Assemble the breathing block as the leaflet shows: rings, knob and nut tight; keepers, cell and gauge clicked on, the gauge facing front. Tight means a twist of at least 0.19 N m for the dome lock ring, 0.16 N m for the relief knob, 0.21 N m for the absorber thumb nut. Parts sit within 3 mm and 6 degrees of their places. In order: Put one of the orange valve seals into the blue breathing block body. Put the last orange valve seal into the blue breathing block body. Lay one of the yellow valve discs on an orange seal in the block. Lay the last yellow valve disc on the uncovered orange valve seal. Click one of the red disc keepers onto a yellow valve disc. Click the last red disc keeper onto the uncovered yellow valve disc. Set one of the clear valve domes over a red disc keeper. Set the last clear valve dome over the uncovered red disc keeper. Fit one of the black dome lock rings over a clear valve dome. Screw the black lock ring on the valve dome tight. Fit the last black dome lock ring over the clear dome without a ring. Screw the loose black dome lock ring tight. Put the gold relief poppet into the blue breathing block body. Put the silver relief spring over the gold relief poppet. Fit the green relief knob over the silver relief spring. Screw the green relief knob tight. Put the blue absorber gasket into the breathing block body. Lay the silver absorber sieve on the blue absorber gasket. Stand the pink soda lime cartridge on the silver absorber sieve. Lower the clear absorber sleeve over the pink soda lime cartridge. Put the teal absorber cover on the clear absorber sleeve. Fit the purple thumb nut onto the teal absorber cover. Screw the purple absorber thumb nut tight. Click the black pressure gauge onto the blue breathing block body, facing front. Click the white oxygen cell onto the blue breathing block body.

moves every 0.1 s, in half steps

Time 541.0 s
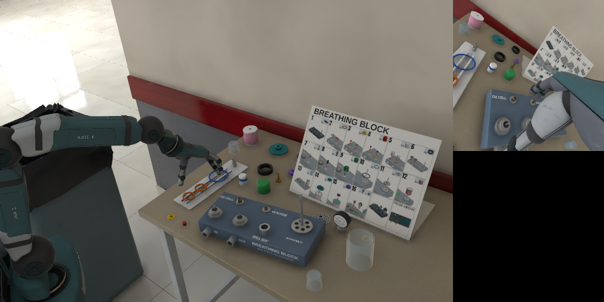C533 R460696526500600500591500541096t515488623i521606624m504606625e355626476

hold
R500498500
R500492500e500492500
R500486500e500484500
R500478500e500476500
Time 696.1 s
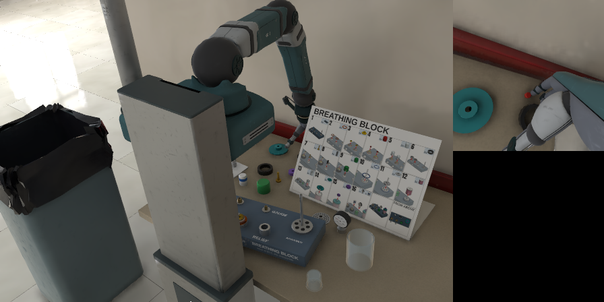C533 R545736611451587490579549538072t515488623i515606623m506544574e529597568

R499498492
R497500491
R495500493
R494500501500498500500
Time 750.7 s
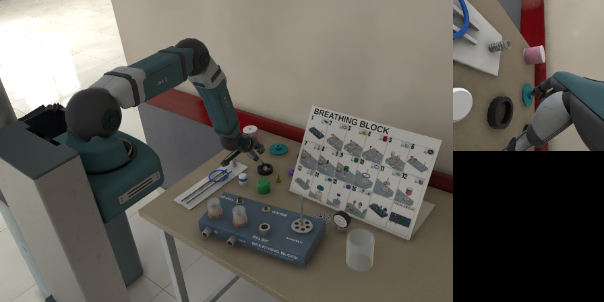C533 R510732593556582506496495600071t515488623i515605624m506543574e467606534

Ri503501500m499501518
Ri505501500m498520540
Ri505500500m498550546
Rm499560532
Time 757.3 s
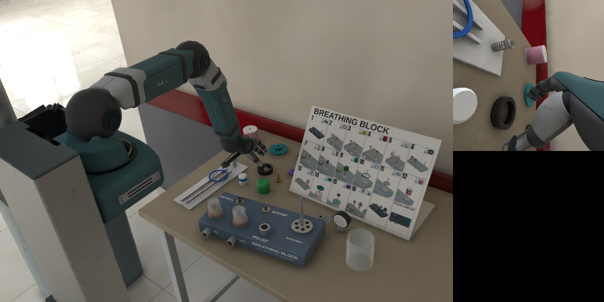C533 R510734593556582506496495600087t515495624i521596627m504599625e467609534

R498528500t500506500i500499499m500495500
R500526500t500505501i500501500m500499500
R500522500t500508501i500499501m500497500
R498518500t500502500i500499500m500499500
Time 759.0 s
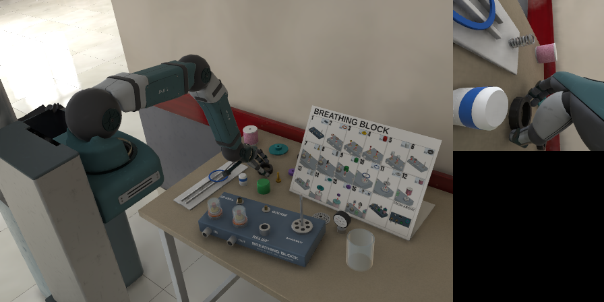C533 R510742594556582506496495600056t514512625i521582626m504583625e467617533

Rt501502500i500496500
Rt501507499i500494499m500500499
Rt501509499i500493499m500497499
Rt501509499i500492499
Ri499491499m500497500
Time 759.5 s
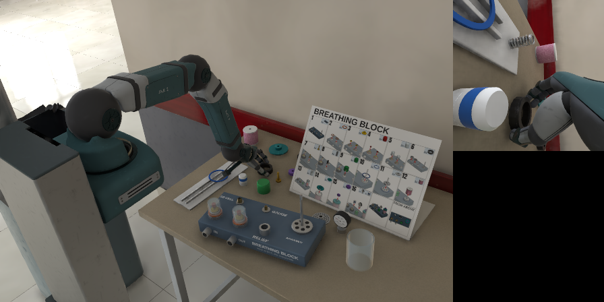C533 R510742594556582507496495600051t515513624i521580625m504579624e467617533

Rt501508499m500497500
hold
R500496500t501509499i500491499
R500494500
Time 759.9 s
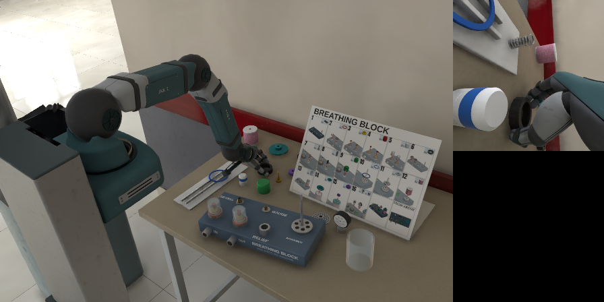C533 R510742594556582507496495600051t515513624i521580625m504578625e467617533

R500490500t501507499i500493499m500500501
R500486500t500506500
R498476498i500494500
R497466493t500505500i500495500
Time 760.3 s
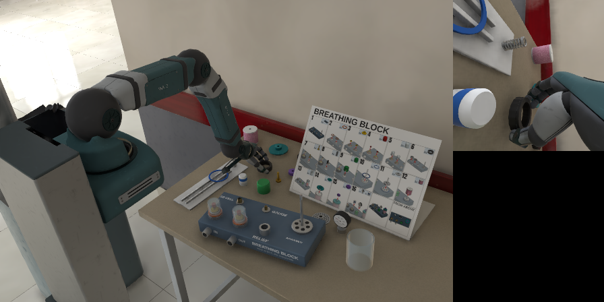C533 R510738593556582507496495600052t514512624i522580625m504578626e467613534

R494448487t501505500
R489434480t501504500i499496500
R481438467t501503500m500501500
R471452453500500500500
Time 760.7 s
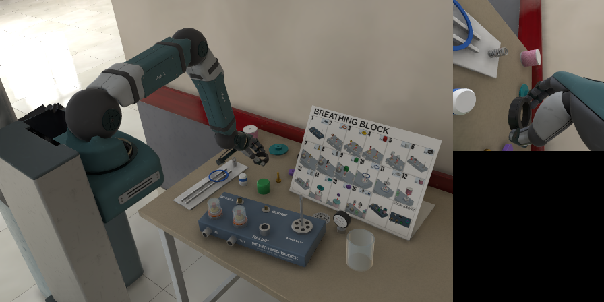C533 R507727589557582507496494600052t515512624i521580626m504579626e467599534

R466468444t500504500
R463478440t500506499i500495499m500499499
R461482435t500507499i500494499
R461482435t500508499
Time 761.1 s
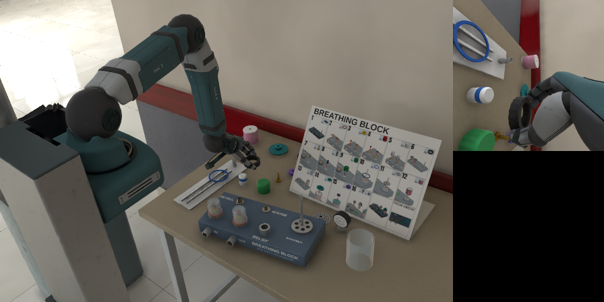C533 R499721577557582507496494600052t515512624i521580625m504578625e466590533

R461484435t500507500
R461484435t500506500
R461484437500500500500
R463484438
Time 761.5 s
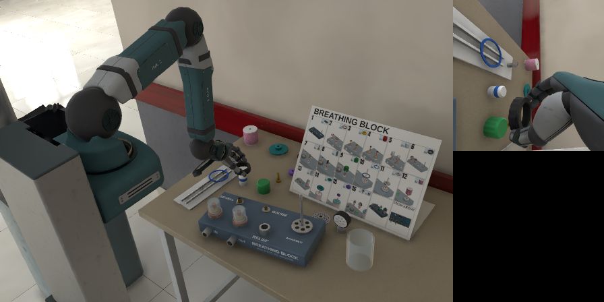C533 R491717563557582507496494600052t514512624i521579625m504578625e466585532

R461484435500502500500
R461484435
R461486435
R461488437
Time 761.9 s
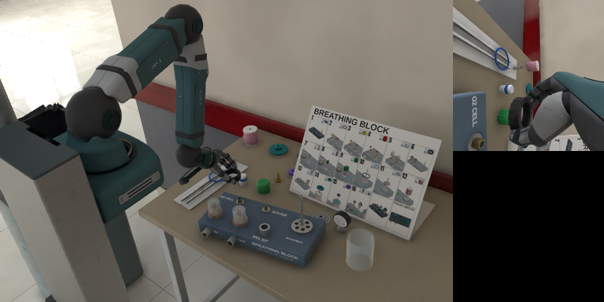C533 R481713548557582507497494600052t514512624i521579625m504578625e466583531

R461492435
R464494434500502500500
R462498433
R461500437
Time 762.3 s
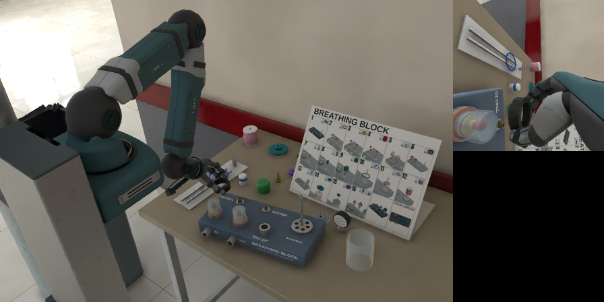C533 R473712533557582506498494600052t514512624i521579625m504578625e467587532

R464504442
R471506451498502500500
R481510467
R489512480
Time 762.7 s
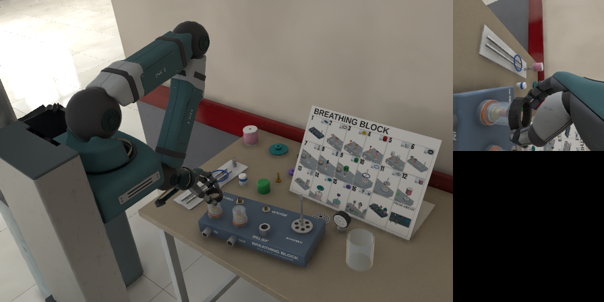C533 R468714524557582505499495600052t514512624i521579625m504578625e469595532

R496510489
hold
R500500500
hold
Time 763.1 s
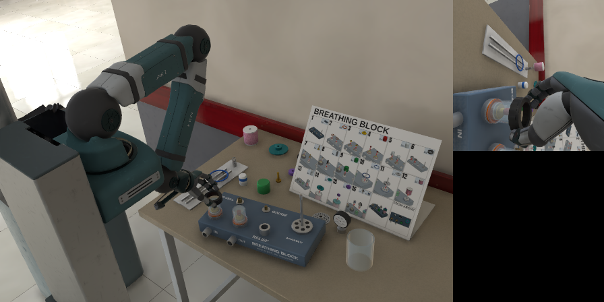C533 R467714524557582505499495600052t514512624i521579625m504578625e469597532

hold
R498502502
R497506504
R500508502500500500500
R500510502
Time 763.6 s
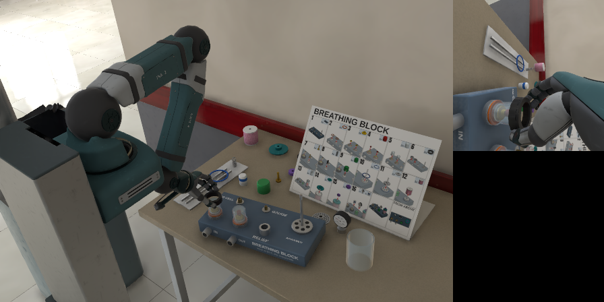C533 R467716524557582505499495600052t514512624i521579625m504578625e469598533

R500510502
R500510500
R500506500
R500504500
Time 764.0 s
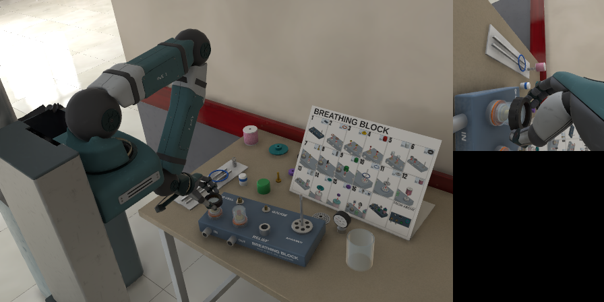C533 R467717524557582505499495600052t514512624i521579625m504578625e469600533

hold
hold
hold
R500502500
R500504500
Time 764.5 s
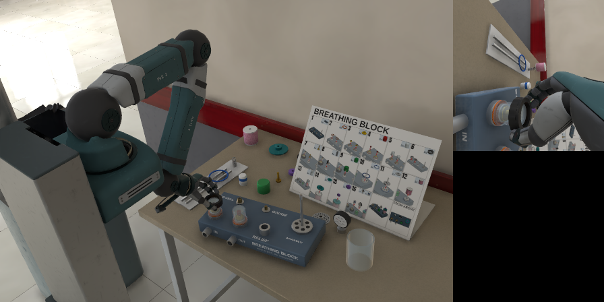C533 R467718524557582505499495600052t514512624i521579625m504578625e469600533

R500506500
R500508500
R500510500
R498510500
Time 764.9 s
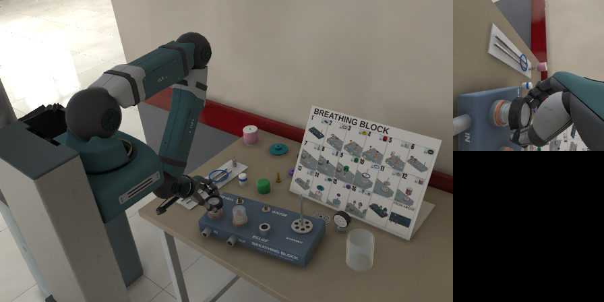C533 R467720524557582505499495600052t514512624i521579625m504578625e469602533

R498510500
R500512500
R500512500
R500512500
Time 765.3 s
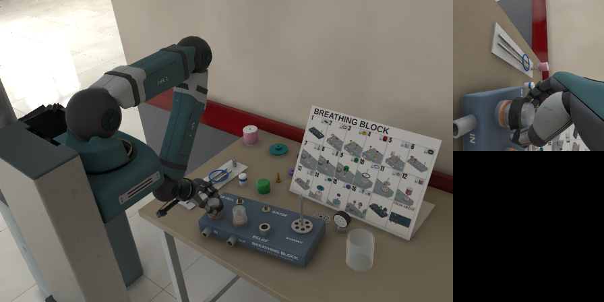C533 R467722524557582505499495600052t514512624i521579625m504578625e469605533

R500510500
R500510500
R500510500
R500510500
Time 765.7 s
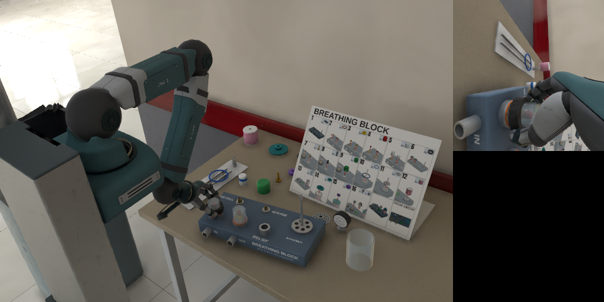C533 R467724524557582505499495600052t514512624i521579625m504578625e469607533

R500510500
R498508500
R498506500
R500506500
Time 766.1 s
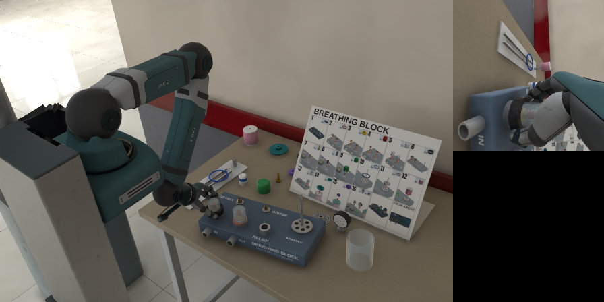C533 R467726524557582505499495600052t514512624i521579625m504578625e469609533

R500506500
R500506500
R500506500
R500500500
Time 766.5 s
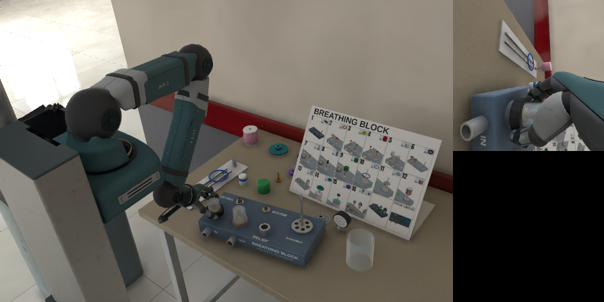C533 R467727524557582505499494600051t514512624i521579625m504578625e469610533

R500498500500500500500
R500500500
hold
hold
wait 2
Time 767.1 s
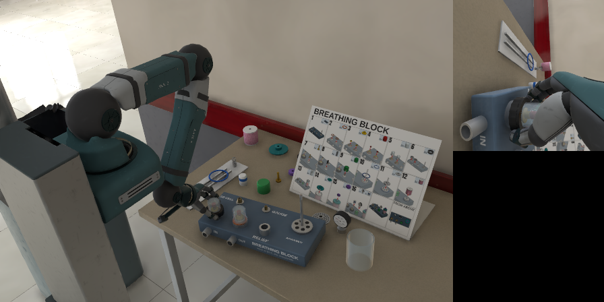C533 R467727524557582505499494600052t514512624i521579625m504578625e469610533

R502500500499506508500
R502500500500512516500
R504500503501518522500
R506500501502522525500
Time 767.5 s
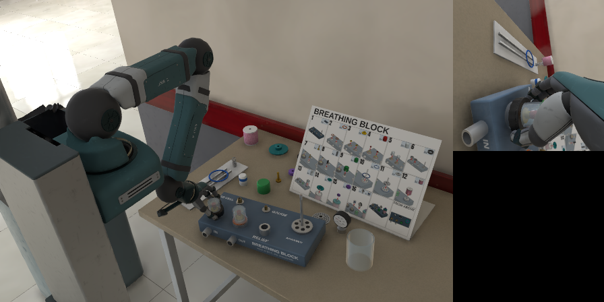C533 R467727524547588500509495599052t513512624i521579625m504578625e470605532

R506498501502526527500t504506500
R506500501502526527500
R506500499505526523500
R504500499505526523500t503508500
